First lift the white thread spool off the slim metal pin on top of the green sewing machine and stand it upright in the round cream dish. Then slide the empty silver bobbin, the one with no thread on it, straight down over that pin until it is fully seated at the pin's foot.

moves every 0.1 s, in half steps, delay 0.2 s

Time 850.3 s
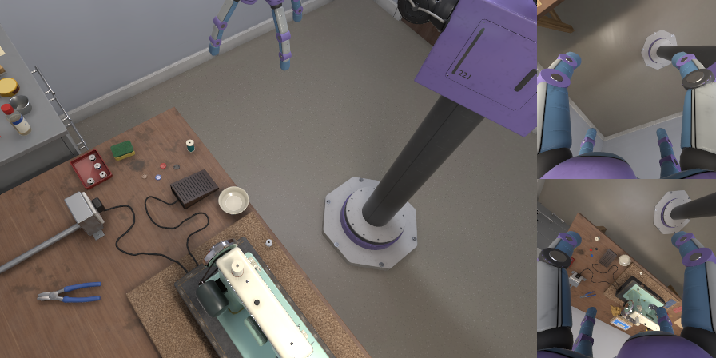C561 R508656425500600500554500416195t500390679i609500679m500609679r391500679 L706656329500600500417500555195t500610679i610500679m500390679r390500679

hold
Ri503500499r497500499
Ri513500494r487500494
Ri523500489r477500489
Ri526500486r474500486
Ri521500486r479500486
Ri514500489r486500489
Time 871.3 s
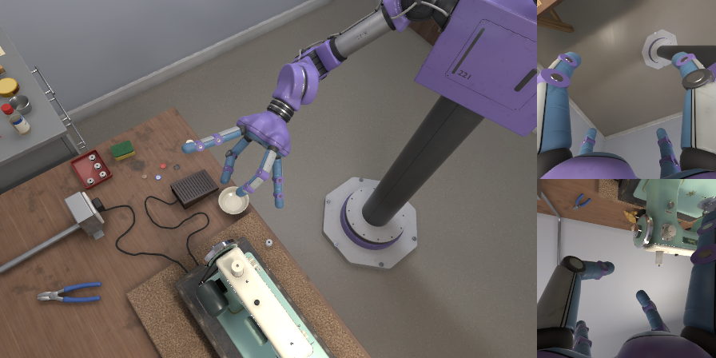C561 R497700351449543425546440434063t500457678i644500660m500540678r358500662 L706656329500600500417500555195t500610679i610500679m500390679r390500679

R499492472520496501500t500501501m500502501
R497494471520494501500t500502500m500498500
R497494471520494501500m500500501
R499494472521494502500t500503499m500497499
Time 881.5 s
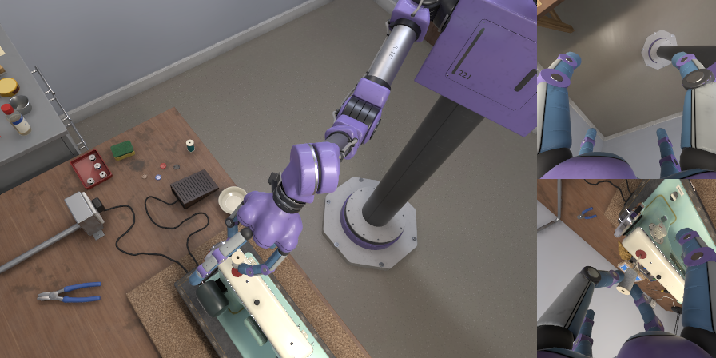C561 R501699308454582465561500420019t500481678i616500677m500519679r383500677 L706656329500600500417500555195t500610679i610500679m500390679r390500679

R500498500
R502498501
hold
hold
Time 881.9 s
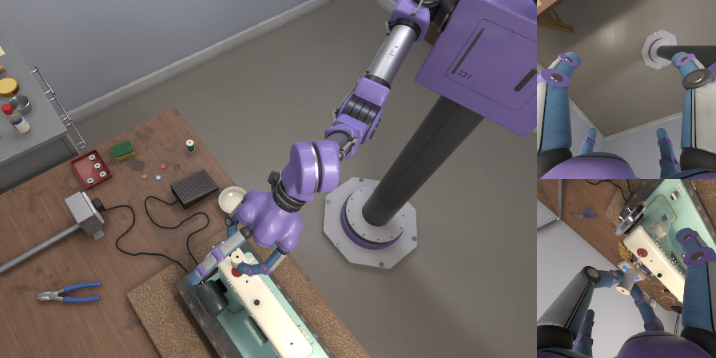C561 R501698308454582465561500420019t500481678i616500677m500519679r383500677 L706656329500600500417500555195t500610679i610500679m500390679r390500679

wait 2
R499500502
R501498503
R501498507
R501500514
R500500521
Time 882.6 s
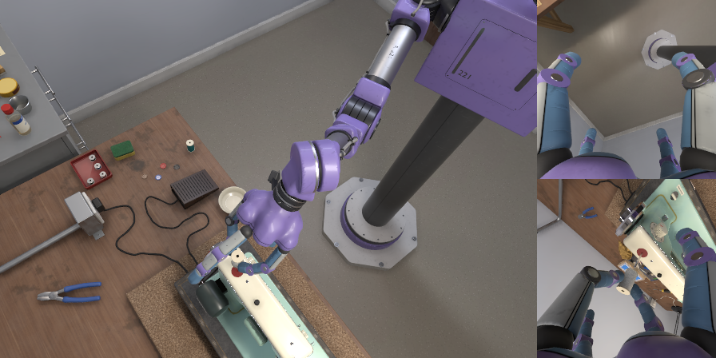C561 R501698308454582465561500420019t500481678i616500677m500519679r383500677 L706656329500600500417500555195t500610679i610500679m500390679r390500679

R501498523
R501498528
R501502532
R500504538
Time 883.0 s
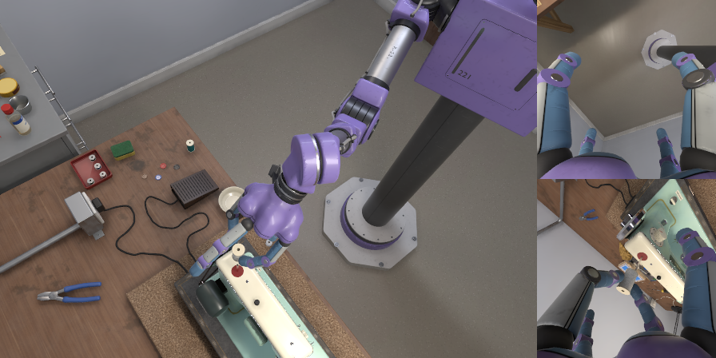C561 R502698312454582465561500420019t500481678i616500677m500519679r383500677 L706656329500600500417500555195t500610679i610500679m500390679r390500679

R501506541
R502508544
R502512548
R499514554
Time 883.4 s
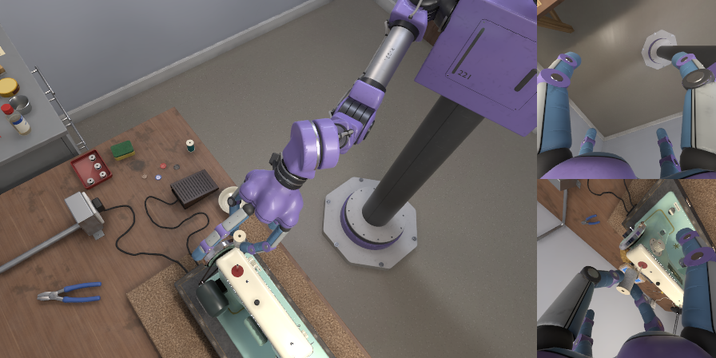C561 R502698320454582465561500421019t500481678i616500677m500519679r383500677 L706656329500600500417500555195t500610679i610500679m500390679r390500679

R497518557
R494522558
R494526558
R495528561
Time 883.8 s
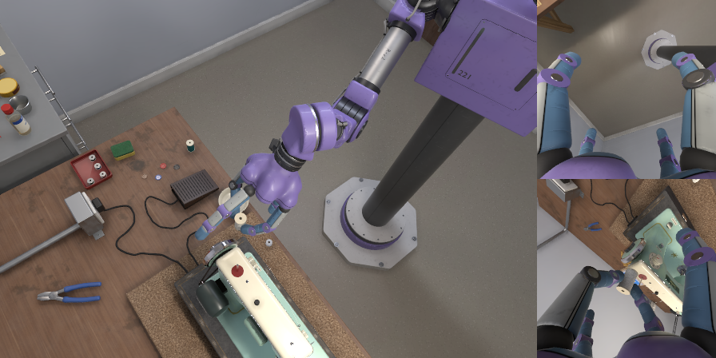C561 R502701332454581465561500421019t500481678i616500677m500519679r383500677 L706656329500600500417500555195t500610679i610500679m500390679r390500679

R495532561
R493540560
R492546559
R492550559
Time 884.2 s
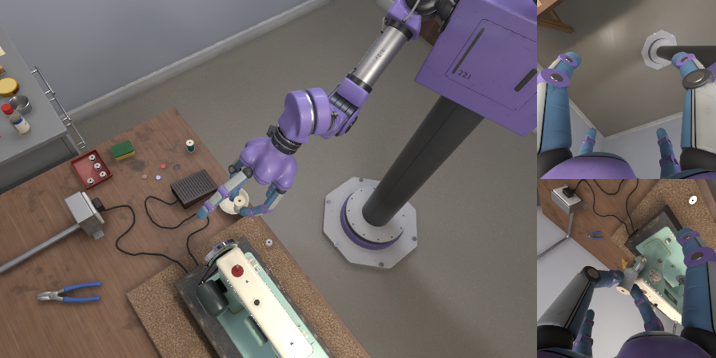C561 R501706343454581465561500421019t500481678i616500677m500519679r383500677 L706656329500600500417500555195t500610679i610500679m500390679r390500679

R492554559
R493558560
R494560562
R493560560
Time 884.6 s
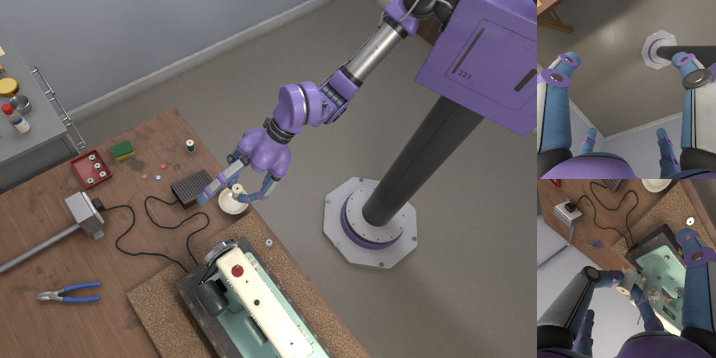C561 R499718357454582465561500420019t500481678i616500677m500519679r383500677 L706656329500600500417500555195t500610679i610500679m500390679r390500679

R491562556
R492566550
R496570546
R498572542
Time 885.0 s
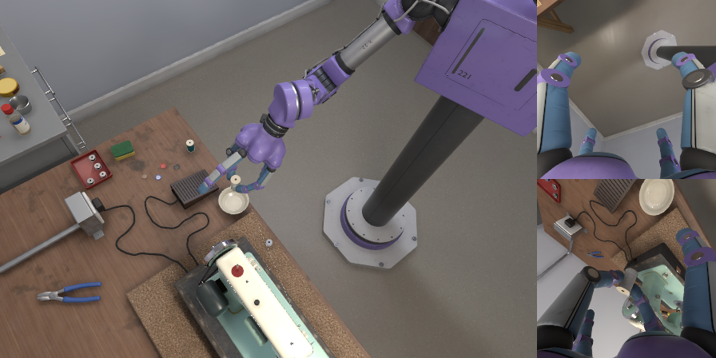C561 R498731370454582465560500420019t500481678i616500677m500519679r383500677 L706656329500600500417500555195t500610679i610500679m500390679r390500679

R498570538
R498568533
R498568529
R496566525
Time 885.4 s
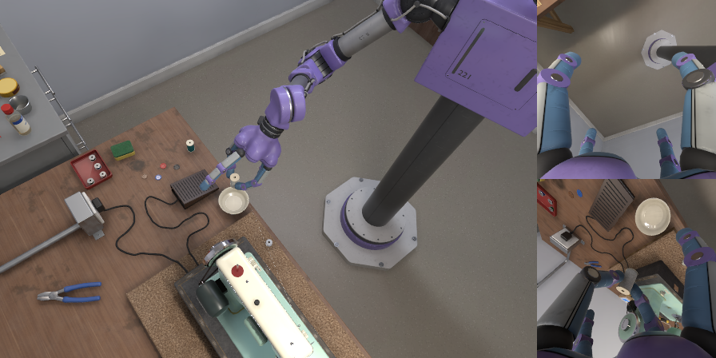C561 R497744378454582465560500420019t500481678i616500677m500519679r383500677 L706656329500600500417500555195t500610679i610500679m500390679r390500679

R494562520
R494558515
R498556512
R500554509
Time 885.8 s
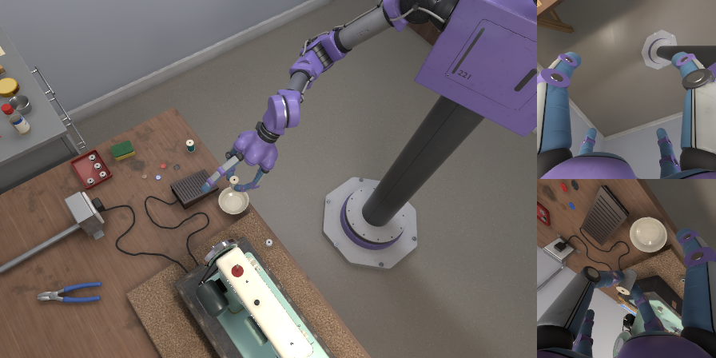C561 R496760384454582465561500420019t500481678i616500677m500519679r383500677 L706656329500600500417500555195t500610679i610500679m500390679r390500679

R501548507
R500544504
R499538502
R500530500
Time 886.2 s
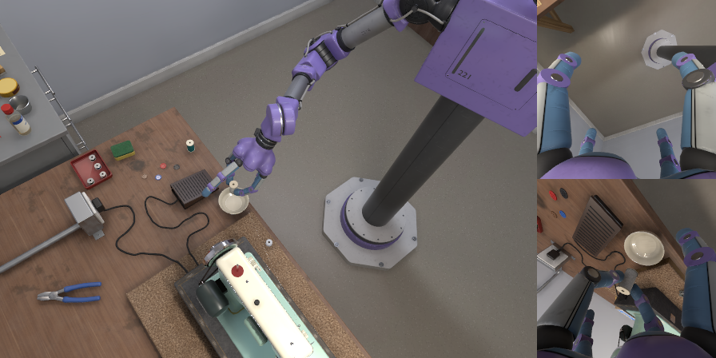C561 R496770386454582465561500420019t500481678i616500677m500519679r383500677 L706656329500600500417500555195t500610679i610500679m500390679r390500679

R500524500
R500518500
R500512500
R500506500
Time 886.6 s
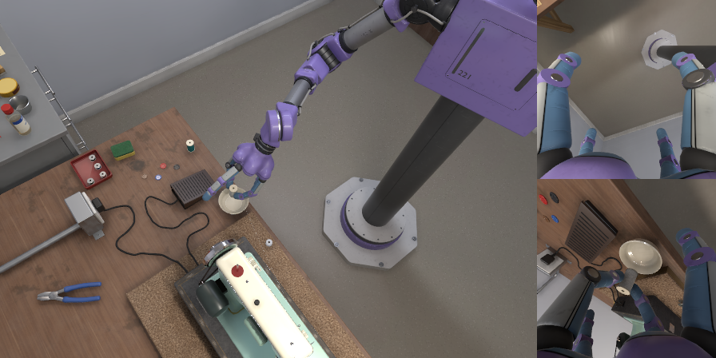C561 R496778386454582465561500421019t500481678i616500677m500519679r383500677 L706656329500600500417500555195t500610679i610500679m500390679r390500679

hold
hold
hold
hold
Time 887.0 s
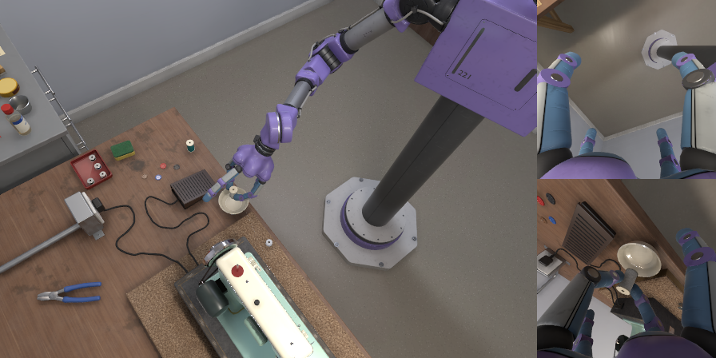C561 R496780386454582465561500420019t500481678i616500677m500519679r383500677 L706656329500600500417500555195t500610679i610500679m500390679r390500679

R500502500
R501506498
R501514498
R501518498
R503522499
R504524500
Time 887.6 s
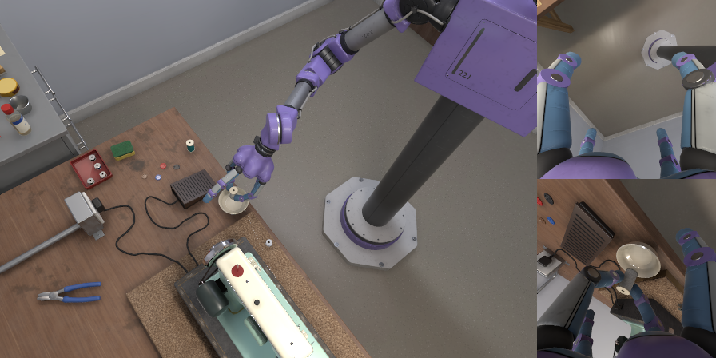C561 R496782386454582465561500420019t500481678i616500677m500519679r383500677 L706656329500600500417500555195t500610679i610500679m500390679r390500679

R502526501
R501526503
R503524499
R501520498
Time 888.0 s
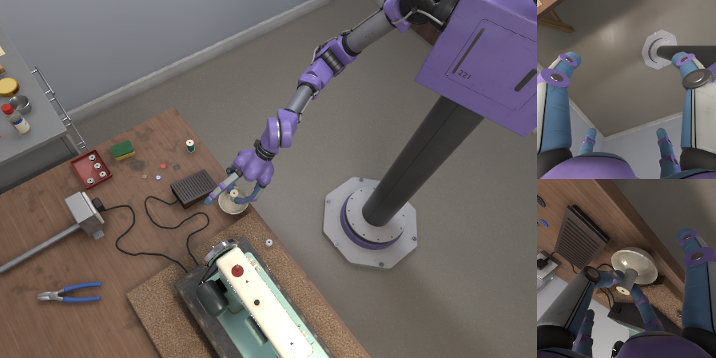C561 R496787386454582465561500420019t500481678i616500677m500519679r383500677 L706656329500600500417500555195t500610679i610500679m500390679r390500679

R501514498
R500508500
hold
R500502500
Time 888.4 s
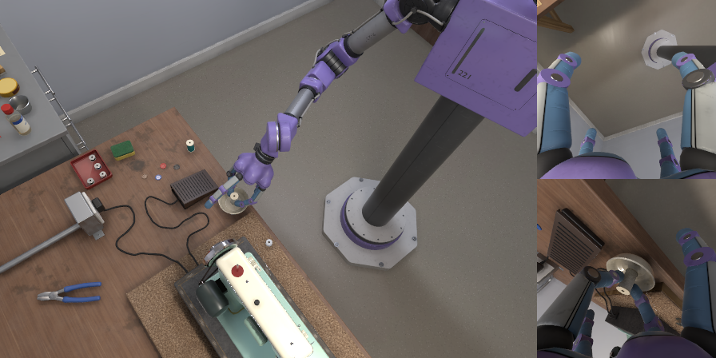C561 R497791386454582465561500420019t500481678i616500677m500519679r383500677 L706656329500600500417500555195t500610679i610500679m500390679r390500679

hold
hold
hold
hold
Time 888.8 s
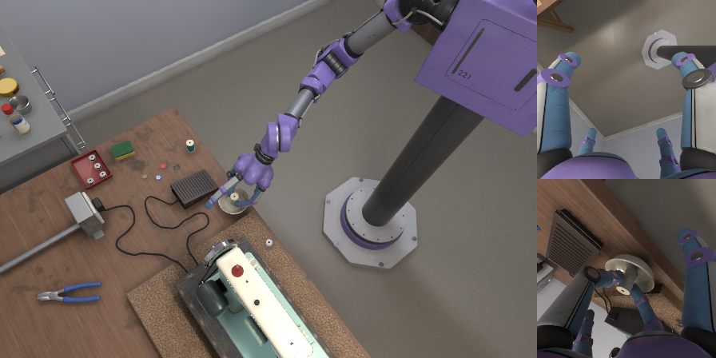C561 R497792386454582465561500420019t500481678i616500677m500519679r383500677 L706656329500600500417500555195t500610679i610500679m500390679r390500679

hold
hold
R500502500
R499504502
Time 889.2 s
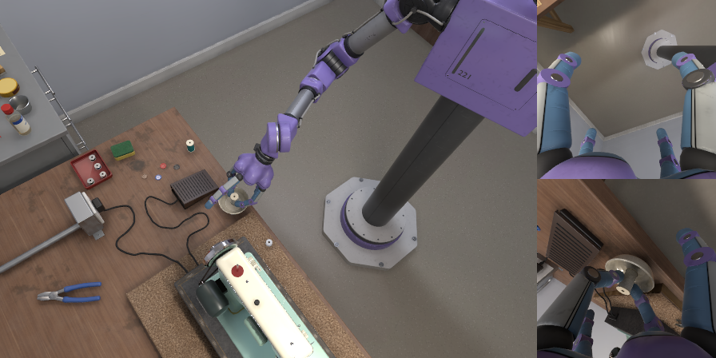C561 R497792386454582465561500420019t500481678i616500677m500519679r383500677 L706656329500600500417500555195t500610679i610500679m500390679r390500679

hold
R499504502
R500504500
hold
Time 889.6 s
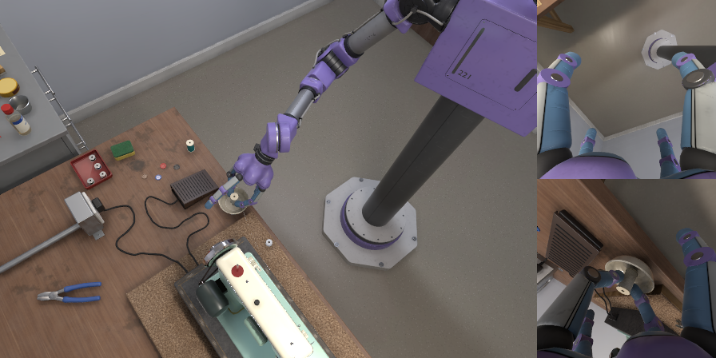C561 R497792386454582465561500420019t500481678i616500677m500519679r383500677 L706656329500600500417500555195t500610679i610500679m500390679r390500679

R501502498
hold
R500502500
hold
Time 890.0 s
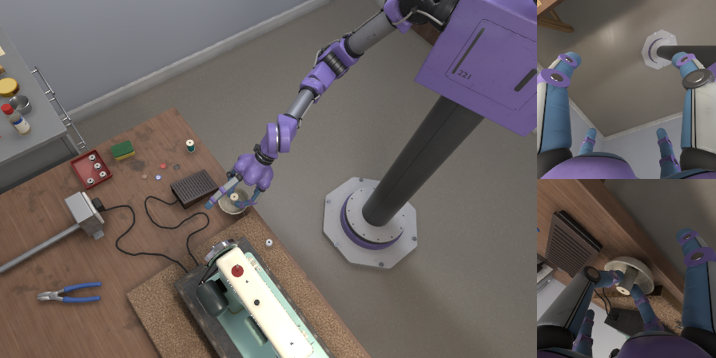C561 R497793386454582465561500420019t500481678i616500677m500519679r383500677 L706656329500600500417500555195t500610679i610500679m500390679r390500679

R500502500
R500502500
R502502501
R502504501
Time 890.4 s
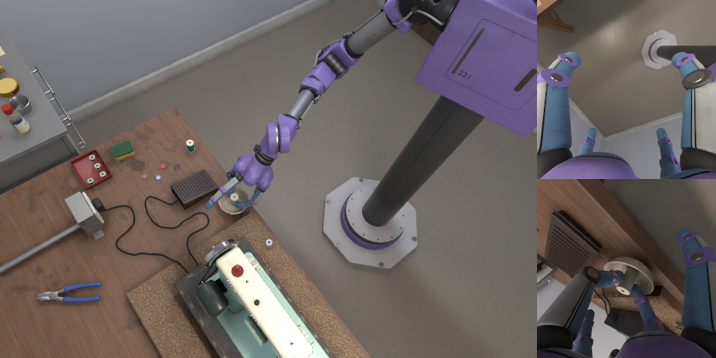C561 R497793386454582465561500420019t500481678i616500677m500519679r383500677 L706656329500600500417500555195t500610679i610500679m500390679r390500679

hold
R500504500
R499502502
hold
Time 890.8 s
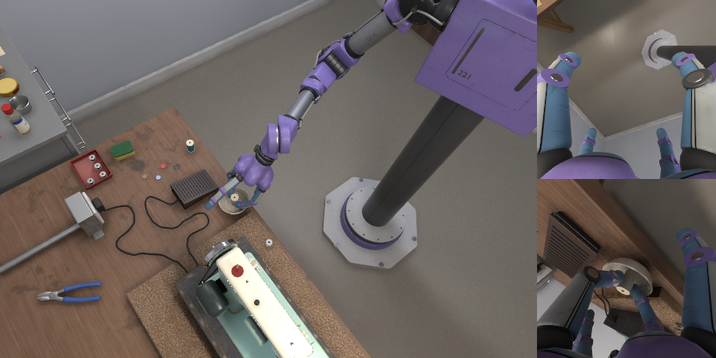C561 R497794386454582465561500420019t500481678i616500677m500519679r383500677 L706656329500600500417500555195t500610679i610500679m500390679r390500679

hold
R500502500
R500504500
R500504500
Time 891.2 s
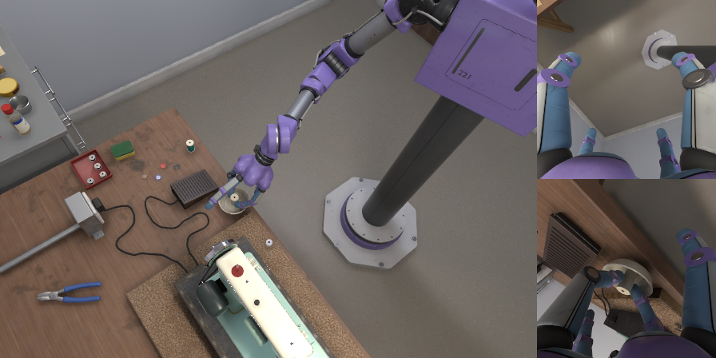C561 R497794386454582465561500420019t500481678i616500677m500519679r383500677 L706656329500600500417500555195t500610679i610500679m500390679r390500679

R500500500
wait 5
Rt500505498m500492496r501500500
Rt500501499m500498499r501500500
Rt500499500m500502500r499500500
Rt500497500m500504500r499500500
Rt500493500i504500498m500507500r496500498
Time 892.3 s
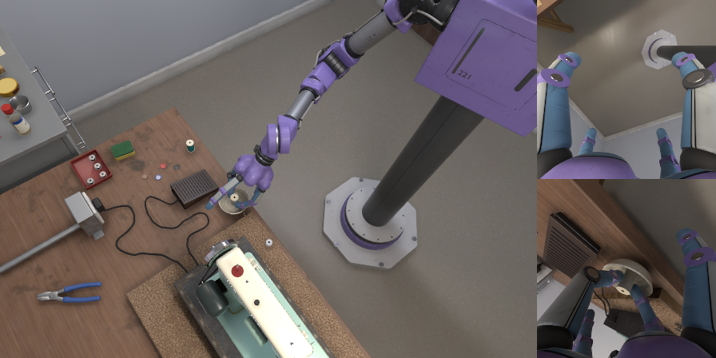C561 R497794386454582465561500420020t500480679i616500677m500520679r384500677 L706656329500600500417500555195t500610679i610500679m500390679r390500679

Rt500491500i515500492m500508500r484500491
Rt500495500i520500488r483500490
Ri520500488r484500490
Ri516500489r486500490
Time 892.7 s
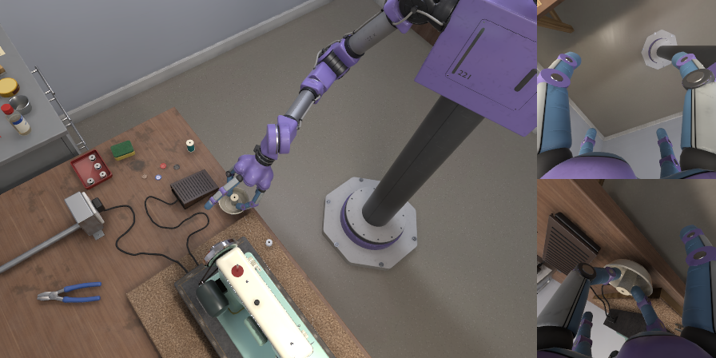C561 R497794386454582465561500420033t500473679i621500674m500526679r378500674 L706656329500600500417500555195t500610679i610500679m500390679r390500679

Ri510500492r489500492
Rm501502500r492500494
Ri503500497
Ri504500496m501502501
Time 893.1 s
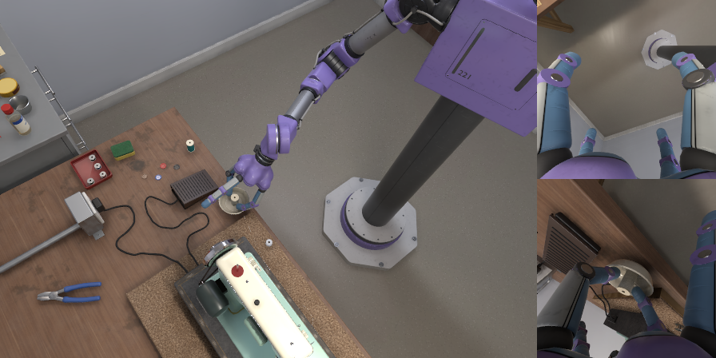C561 R497794386454582465561500420037t500471679i643500660m499528678r358500661 L706656329500600500417500555195t500610679i610500679m500390679r390500679

Rr499500499
hold
Ri505500496m501501501
hold
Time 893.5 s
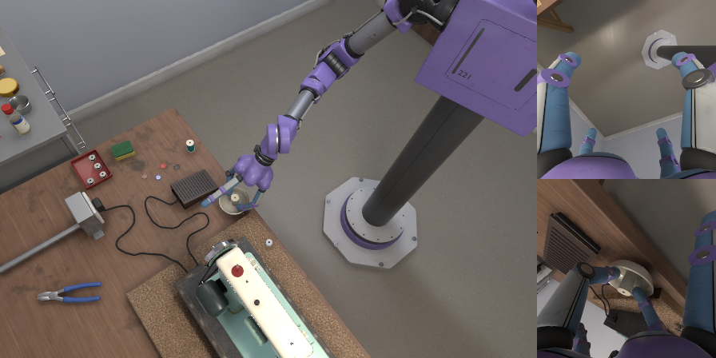C561 R497794386454582465561500420038t500471679i643500661m500529679r355500659 L706656329500600500417500555195t500610679i610500679m500390679r390500679

Ri503500497
R500498500r498500498
R501496498
R502492496
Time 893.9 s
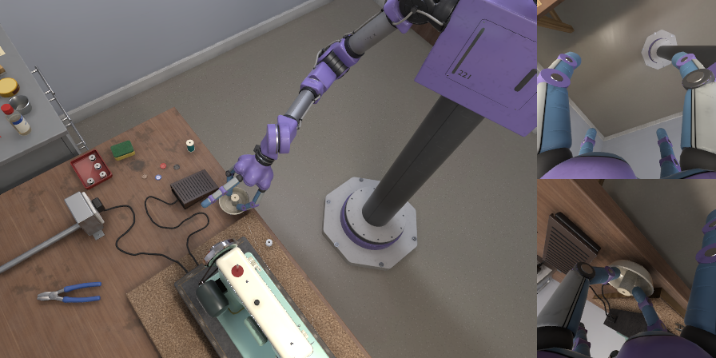C561 R497794386454582465561500420038t500471679i646500657m500529679r355500659 L706656329500600500417500555195t500610679i610500679m500390679r390500679

R502488496m501500500
R501482498m500499499
R501478498
R501474498
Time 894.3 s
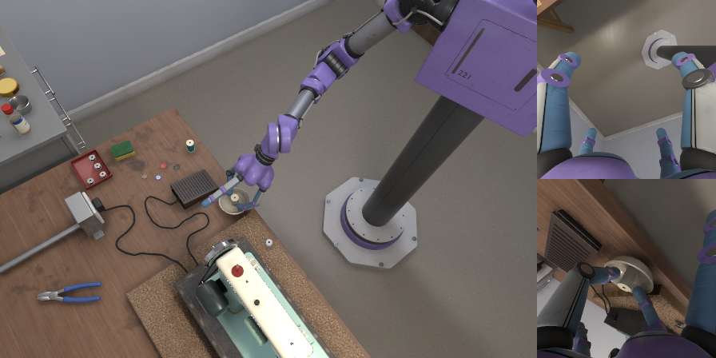C561 R497792386454582465561500420038t500471679i646500657m501530679r356500659 L706656329500600500417500555195t500610679i610500679m500390679r390500679

R499472497
R498472499
R497474501
R499480502
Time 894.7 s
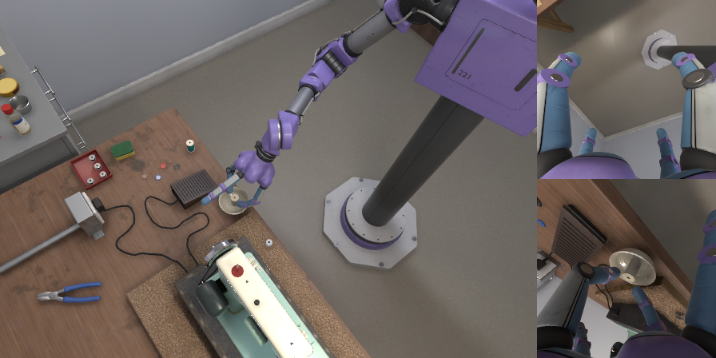C561 R497787385454582465561500420037t500471679i646500657m501528679r356500659 L706656329500600500417500555195t500610679i610500679m500390679r390500679

R500488500
hold
hold
hold
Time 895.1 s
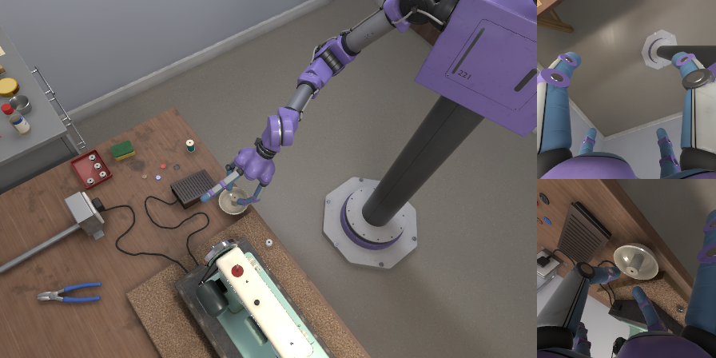C561 R497783386454582465561500420037t500471679i646500657m501528679r356500659 L706656329500600500417500555195t500610679i610500679m500390679r390500679

R502498496t500501500m499499500r498500498
R507498490t500504499i497500503m499494498r500500499
R517496482499500502500t500501499i499500501m500498499r498500498
R525496475498500504500t500499501m500501501r495500496
R530494468498500504500t500498501i501500499r497500497
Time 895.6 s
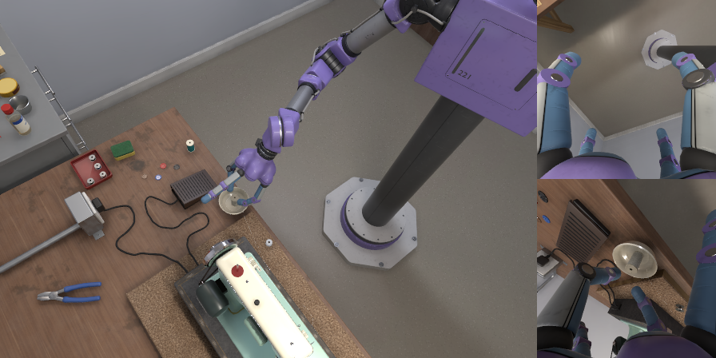C561 R498782384454582465561500420032t500474678i645500658m500526678r358500661 L706656329500600500417500555195t500610679i610500679m500390679r390500679

R532492460498500504500m500502501r497500497
R535492455497500505500
R536494453495500504500
R538494454495500504500
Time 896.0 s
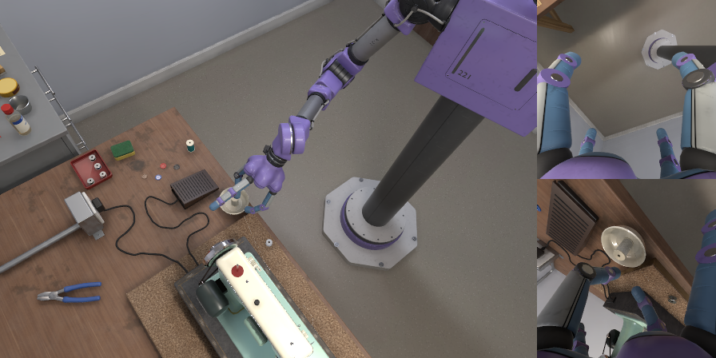C561 R504781377452580464561500421036t500472679i646500658m500528679r355500658 L706656329500600500417500555195t500610679i610500679m500390679r390500679

R537494456494500506500
R538494454494500506500
R535496455496500507500
R534500457496500507500
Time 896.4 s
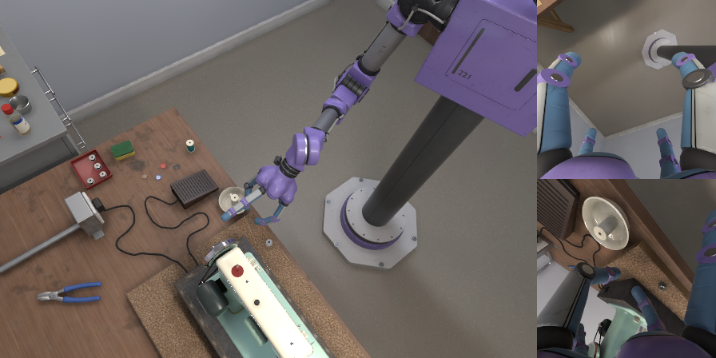C561 R512779367449577461561500421036t500472679i646500658m500528679r354500658 L706656329500600500417500555195t500610679i610500679m500390679r390500679

R533502463494500506500
R529504466494500506500
R526506468494500506500
R521506473494502506500
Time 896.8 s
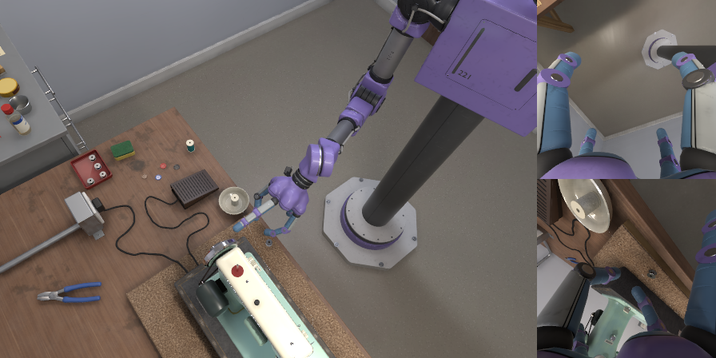C561 R519779358446573458561500421036t500472679i646500658m500528679r354500658 L706656329500600500417500555195t500610679i610500679m500390679r390500679

R517506480497500505500
R514504482497500505500
R510504485495500504500
R507504490
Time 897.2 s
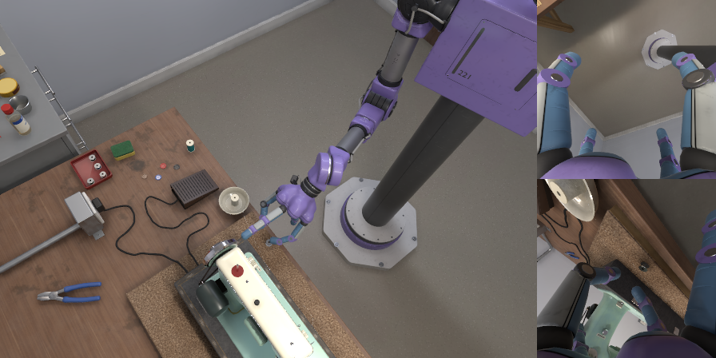C561 R523780353443570457561500421036t500472679i646500658m500528679r354500658 L706656329500600500417500555195t500610679i610500679m500390679r390500679

R507506495498500504500
hold
R503504499
hold
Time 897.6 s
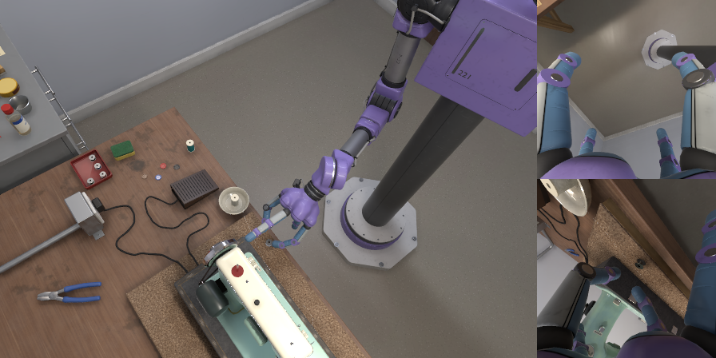C561 R525781351441567455561500421036t500472679i646500658m500528679r354500658 L706656329500600500417500555195t500610679i610500679m500390679r390500679

hold
hold
Rt500503499i499500501m500497499r501500501
Rt500506498i495500504m500492497r506500505
R500502500t500502499i499500500m500497499r500500501
